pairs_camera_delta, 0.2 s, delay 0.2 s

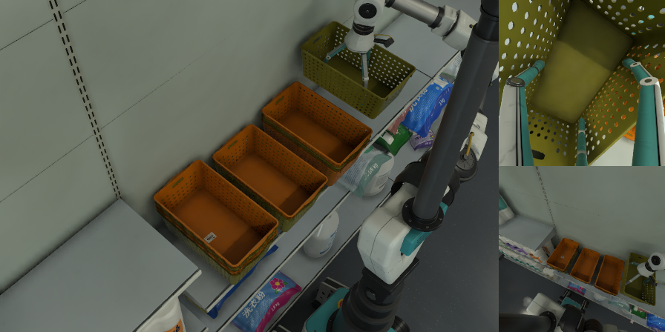R 308 -265 1655, -3 57 82, -67 60 -44, 175, tips 0 -90 202, 84 48 199, -83 48 199. Base. Camera 1443, 2 -57 -82

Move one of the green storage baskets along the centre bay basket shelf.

position x=+34 y=-3 z=+69 rotation rx=+0.4 ry=+0.3 rz=-0.1 grip=-1 thumb thumb_x=+0 thumb_y=-27 thumb_z=-11 index index_x=+9 index_y=+19 index_z=-8 middle middle_x=-9 middle_y=+20 middle_z=-8
